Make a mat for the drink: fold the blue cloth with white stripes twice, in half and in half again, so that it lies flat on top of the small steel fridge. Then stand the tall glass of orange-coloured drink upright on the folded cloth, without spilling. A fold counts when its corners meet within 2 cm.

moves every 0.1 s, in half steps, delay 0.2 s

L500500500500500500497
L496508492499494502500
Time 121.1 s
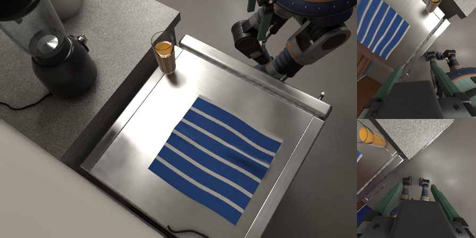C566 R494672460500600500480500598080e501639526 L532668387501600500481500598080e599619365

L493520478497486503492
L488534462496476505500
L483548447495466507492
L477560432495458509500
L473572420492448512493
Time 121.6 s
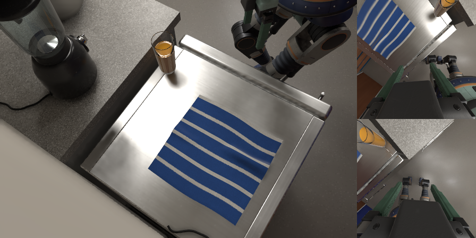C566 R494672460500600500480500598080e501639526 L530675380498600498464501593064e600623362

L472578411491444514500
L471580409491442514493
L470582411490442511500
L473586414490446511500
L482590438492460510500
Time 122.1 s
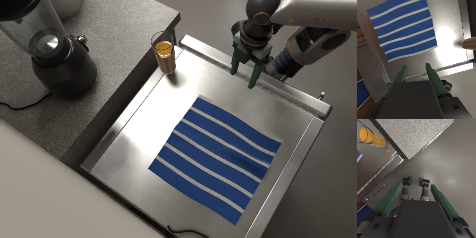C566 R494672460500600500480500598080e501639526 L523696357491599487423502564050e599631358

L492592469
L496582492
L498566499
L499540502
L499516502
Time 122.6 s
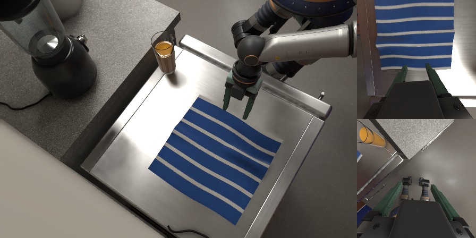C566 R494672460500600500480500598080e501639526 L520718348490598482413500550050e595638355

hold
L500500500500498500500
hold
L500500500500500500500
L499514497
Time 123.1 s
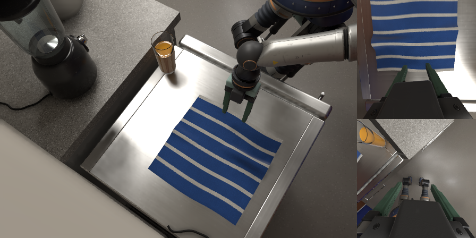C566 R494672460500600500480500598080e501639526 L520720349490598482413500549050e594638355

L498538495
L498552493
L498550493
L499534496
L499514497
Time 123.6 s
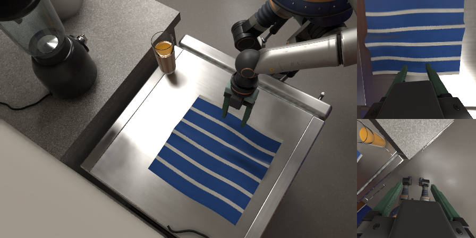C566 R494672460500600500480500598080e501639526 L520729347490598482413500549050e591641354

hold
L500500500
hold
L500502500
L500506500
L500510500
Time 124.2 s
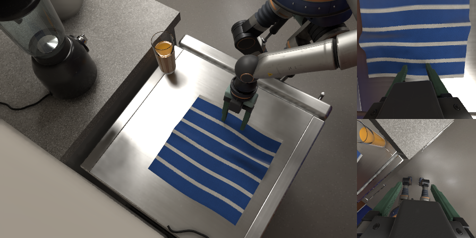C566 R494672460500600500480500598080e501639526 L520732347490598482413500549050e590642353

L500512500
L500512500
L500512500
L500512500
L500500500
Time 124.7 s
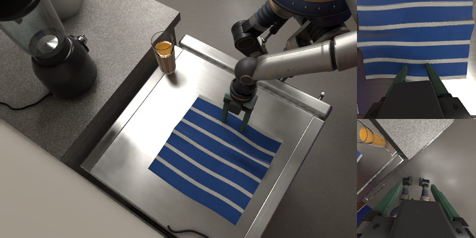C566 R494672460500600500480500598080e501639526 L520734347490598482413500549050e589642353

hold
hold
hold
hold
hold
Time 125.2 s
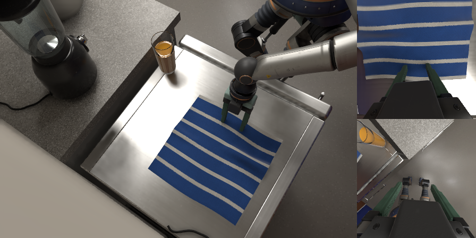C566 R494672460500600500480500598080e501639526 L520734347490598482413500549050e589642353

L506500506
L512502521
L518504534
L524506540
L527508544
L527510544
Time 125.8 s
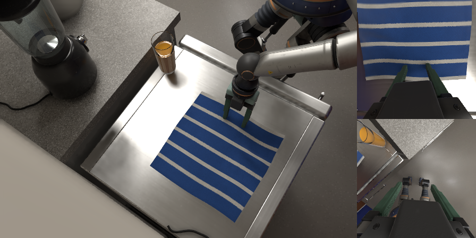C566 R494672460500600500480500598080e501639526 L523734352490598482413500549050e592643353

L527512544
L528514546
L529514544
L528516542
L522516529
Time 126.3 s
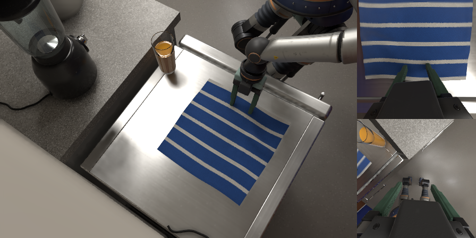C566 R494672460500600500480500598080e501639526 L529734364489598481413500550050e595642353

L514516515
hold
hold
L502490501
L505476498505498498500
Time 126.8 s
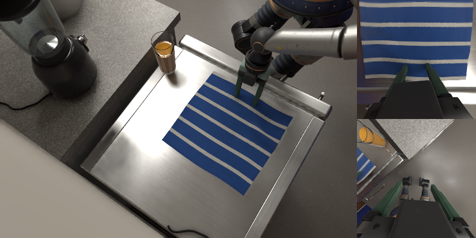C566 R494672460500600500480500598080e501639526 L531734368489598481413500549050e595642354

L500454481
L497440461503504499500
L492448433501520503500
L487466411499538504497
L486484402498552506500
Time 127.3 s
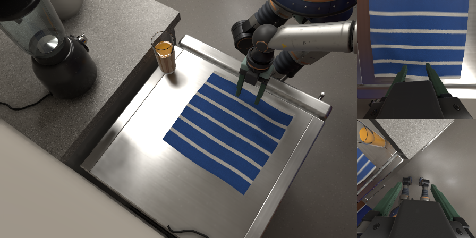C566 R494672460500600500480500598080e501639526 L531724362490598484414500551050e602635357

L485494399495560507500
L484500401495562509500
L484500403495564509496
L484500401497564508500
L486500402495562507500
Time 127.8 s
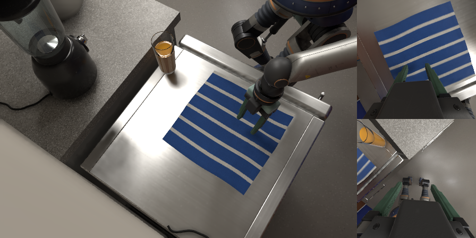C566 R494672460500600500480500598080e501639526 L527720336476597491450496586043e608641356

L485500405495560509500
L487498411495558509497
L491500423495548507500
L494504439497538503500
L495506449497532503500
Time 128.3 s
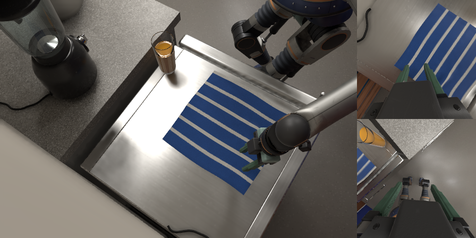C566 R494672460500600500480500598080e501639526 L524720311466594505503496600040e599666351

L492520468497524501500
L497534480498514499500
L500526489496506499500
L500510494
hold
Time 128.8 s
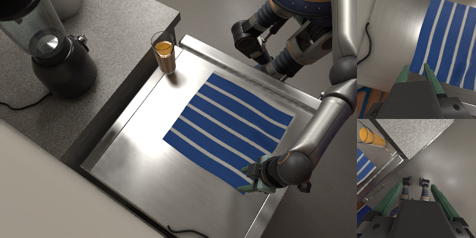C566 R494672460500600500480500598080e501639526 L522725301466593512525497597040e583675352

hold
L497502497501492504500
L494502494501484509500
L492504493502476513500
L490504492501472515500
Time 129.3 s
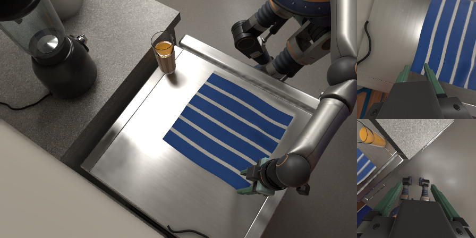C566 R494672460500600500480500598080e501639526 L522726300464593510522498598040e585676352

L491504490501472515500
L489506490502474513500e532502501
L485520488501482509500e503516503
L483530488501492504500
L486522491
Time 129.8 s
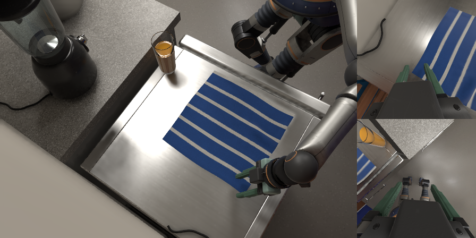C566 R494672460500600500480500598080e501639526 L519727298451587500498499600040e594677352

L495508496
hold
L502500501500500500500
L500500500
hold
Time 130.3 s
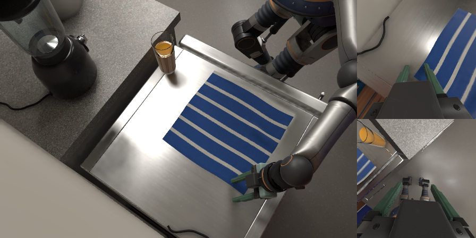C566 R494672460500600500480500598080e501639526 L517731296450587500497498600040e591679353

L500502500
L499506502
L499508502
L500510500
L500512500
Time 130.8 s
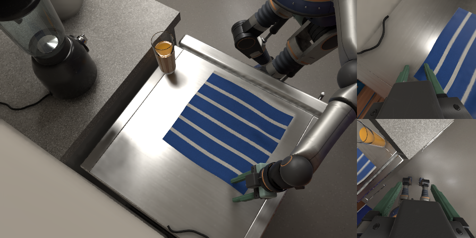C566 R494672460500600500480500598080e501639526 L517732296450587500496498600040e591680353

L500512500
L500514500
L500500500
hold
hold
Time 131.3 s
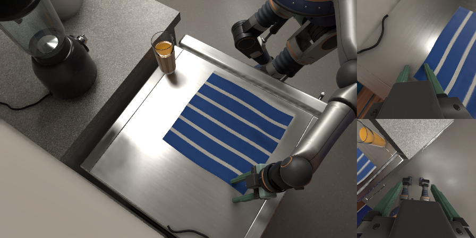C566 R494672460500600500480500598080e501639526 L517733296450587500497498600040e590680353

hold
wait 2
L500502500
L498504499
L496508501
L496510501
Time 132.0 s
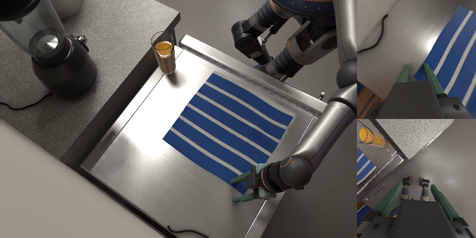C566 R494672460500600500480500598080e501639526 L517733296450587500496498600040e590680353

L498510499500500500460
hold
hold
hold
hold
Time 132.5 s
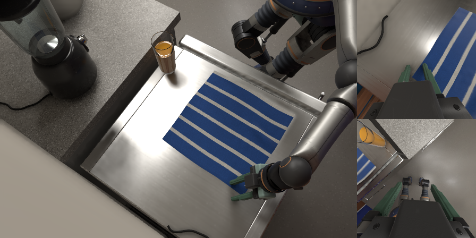C566 R494672460500600499480500598080e501639526 L516733297449586500497498600024e590681353

hold
hold
L500512500
hold
hold
L510488514499510497500
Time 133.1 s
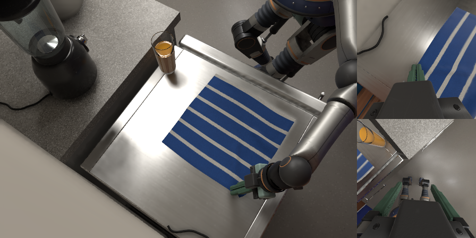C566 R494672460500600499480500598080e501639526 L516733296449586500496498600001e590681353

L522474529499520497500
L522466529496520501500
L518470526496516501500e541456493
L515472522498516499500e529456496
L513474522498516499500e525472501
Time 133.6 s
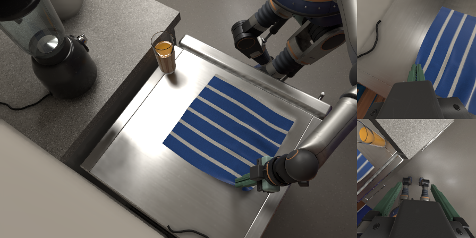C566 R494672460500600500480500598080e501639526 L520727302450587504509501600001e599674352

L514472526497516501500e525498502
L519468530493518502500
L525464532491520501500
L525460530490522503500
L526454535485524507500
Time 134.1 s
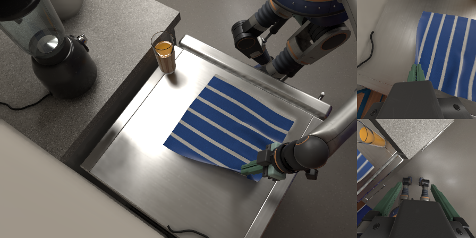C566 R494672460500600500480500598080e501639526 L525719310451587508525506597001e606676353

L527452537480526510500
L527452537478526509500
L526456539478526509500e529530519
L528468542479528512500e532532522
L526480539480526514500
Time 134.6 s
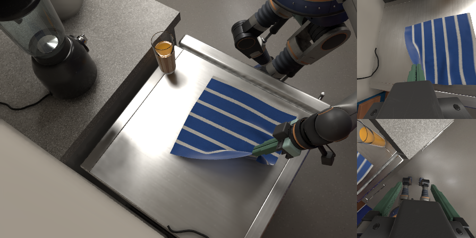C566 R494672460500600500480500598080e501639526 L532706320446584504546526585001e614687359

L522486533483524513500
L518490526486518510500
L510496514492510504500
hold
hold
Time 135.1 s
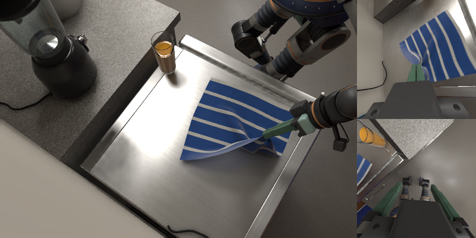C566 R494672460500600500480500598080e501639526 L538703327439579502557542571001e620695365

hold
hold
L516502521493502508500
L534508542486504514500
L546516557481506519500
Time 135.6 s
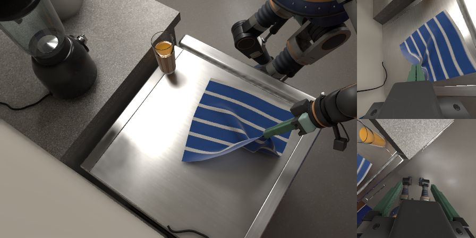C566 R494672460500600500480500598080e501639526 L539703329437578501557545569001e621697366

L546524561477510522500
L542536555480516520500
L536546547483524519500
L531552543485528518500
L532556547486530516500
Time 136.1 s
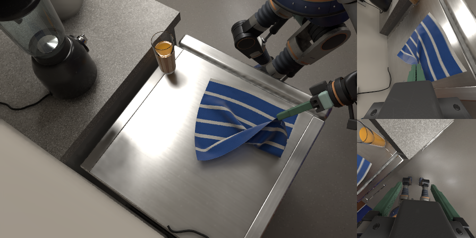C566 R494672460500600500480500598080e501639526 L550710344424564497553566553001e630716391

L536560549488532515500
L534560548492532512500
L530552540495526507500
L525542532497520501500
L514526520501512498500
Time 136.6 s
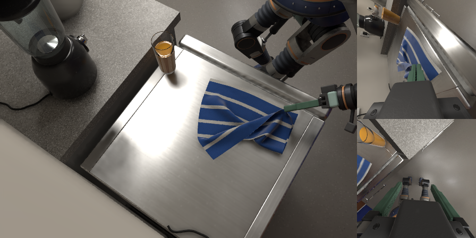C566 R494672460500600500480500598080e501639526 L559725356417555512556577531001e632722409

hold
L500502500500502500500
L500500500
hold
L502498501500500500515
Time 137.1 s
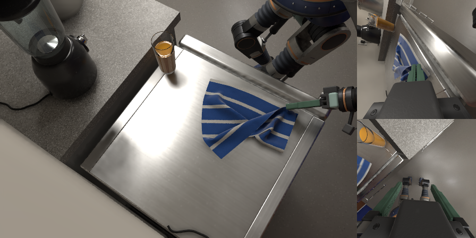C566 R494672460500600500480500598080e501639526 L561729358418555517558577528001e633722410

L508492503499498496513
L517484506501498490508
L531484513507500479500
L540482519515500469512e544454471
L531454513521500459500e548430430
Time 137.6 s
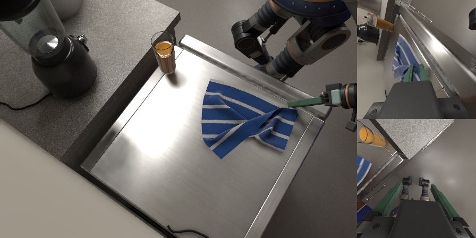C566 R494672460500600500480500598080e501639526 L564726360423561518563571530015e636719409

L513424505523496453508
L482436485521480459500
L458462468518460466500
L443478456516446474500
L438488454514442478505
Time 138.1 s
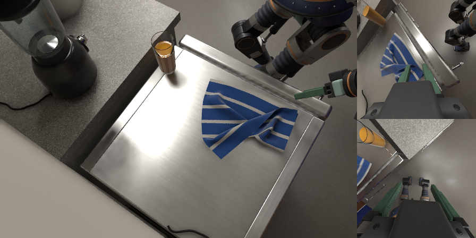C566 R494672460500600500480500598080e501639526 L564713358446581522577537552032e641701386

L434490453512440479500
L438490454512440479500
L440490453512440479500
L438492453512440479503
L438500454510440478500
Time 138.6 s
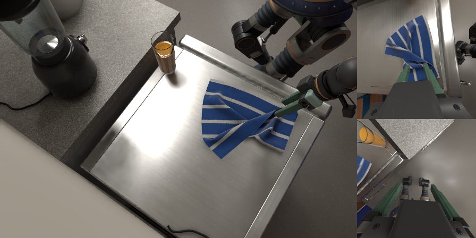C566 R494672460500600500480500598080e501639526 L548710346457590506544515589037e631689368

L439508457510442478500
L441514458512442479500
L441518458511440481500
L441520458509440480500
L440520460512442479500
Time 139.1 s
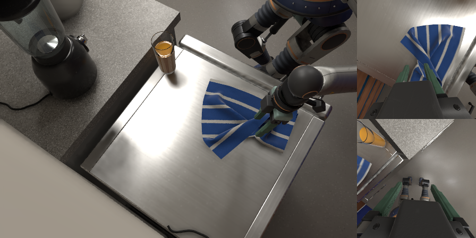C566 R494672460500600500480500598080e501639526 L531713334476597498492500600040e612671354

L441520462512444479500
L443522465512444479500e380414504
L452536472510454484500e389436514
L466548477506468489500e412464520
L483556488502482494500e442488513
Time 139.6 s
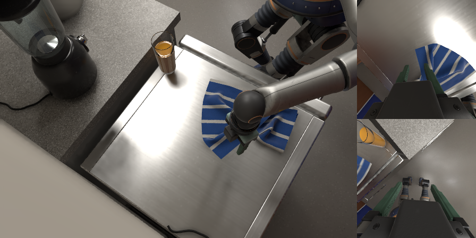C566 R494672460500600500480500598080e501639526 L516720324497600501444498583040e583649352

L493550495e475502506
L500532500e493502502
hold
hold
hold
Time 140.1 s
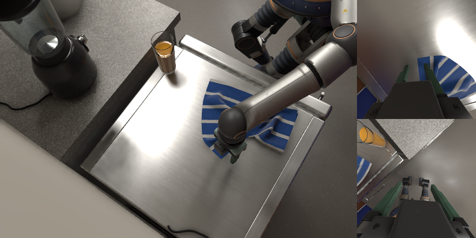C566 R494672460500600500480500598080e501639526 L514730323499600502438498578040e574648354

hold
L500504500
L499506502
L499508504500502500500e495496502
L499508504e492492504
L499508502499502502500e497496501
